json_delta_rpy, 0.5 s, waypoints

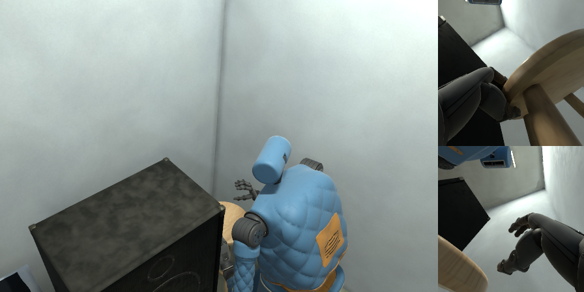R 538 -162 514, 57 82 7, -4 -5 100, 72, tips 17 2 124, 28 91 125, 6 91 125, -17 92 121. L 456 112 441, 94 -33 -12, -11 3 -99, 26, tips 16 -19 124, 25 -60 123, 6 -62 122, -14 -61 120. Camera -267 1078 2036, 48 -62 -63, -76 -65 6

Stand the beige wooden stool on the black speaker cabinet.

{"right": {"position": {"x": -3.8, "y": 1.9, "z": -54.8}, "rotation": {"roll": 0.0, "pitch": 0.1, "yaw": 0.6}, "thumb": {"thumb_x": 0.1, "thumb_y": -0.2, "thumb_z": 0.0}, "index": {"index_x": -0.3, "index_y": 0.4, "index_z": -0.2}, "middle": {"middle_x": 0.0, "middle_y": 0.1, "middle_z": 0.0}, "ring": {"ring_x": -0.4, "ring_y": 0.1, "ring_z": 0.0}}, "left": {"position": {"x": -1.3, "y": -2.5, "z": -0.6}, "rotation": {"roll": 0.4, "pitch": 0.5, "yaw": -0.2}, "grip": 0.12, "thumb": {"thumb_x": 3.7, "thumb_y": -34.7, "thumb_z": -10.5}, "index": {"index_x": -1.0, "index_y": 13.1, "index_z": -5.0}, "middle": {"middle_x": 0.0, "middle_y": 0.7, "middle_z": -0.2}, "ring": {"ring_x": 0.1, "ring_y": 3.0, "ring_z": -0.9}}}
